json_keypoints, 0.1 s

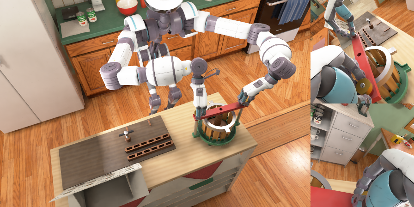R 790 -73 271, 0 0 -100, 90 -44 0, 4, tips 32 49 151, 33 65 153, 10 81 155. L 826 196 267, 0 -1 -100, 3 100 -1, 10, tips 25 -43 152, 33 -85 155, 8 -62 149. Base. Camera 1396 -500 1252, -60 18 -78, 36 93 -6
{"right": {"points": [789.6, -73.6, 391.4, 779.4, -68.1, 271.3, 800.9, -78.7, 271.4], "thumb": [32.3, 48.7, 150.8], "index": [33.3, 64.7, 152.6], "middle": [9.6, 81.5, 155.2]}, "left": {"points": [825.2, 197.1, 387.1, 825.9, 211.0, 267.0, 825.1, 181.1, 267.2], "thumb": [25.3, -43.0, 152.0], "index": [32.6, -85.0, 155.3], "middle": [8.3, -61.7, 149.2]}, "base": [0.0, 0.0, 0.000]}

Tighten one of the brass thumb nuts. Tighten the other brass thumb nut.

{"right": {"points": [786.2, -78.1, 392.2, 777.4, -73.4, 272.2, 795.3, -82.3, 272.2], "thumb": [26.2, 65.7, 143.9], "index": [31.8, 57.8, 149.8], "middle": [8.5, 65.7, 149.1]}, "left": {"points": [820.8, 192.9, 390.5, 821.0, 202.7, 270.5, 820.3, 182.3, 270.5], "thumb": [26.0, -64.8, 144.3], "index": [31.6, -67.9, 150.7], "middle": [8.4, -62.4, 149.6]}, "base": [0.0, 0.2, 0.000]}
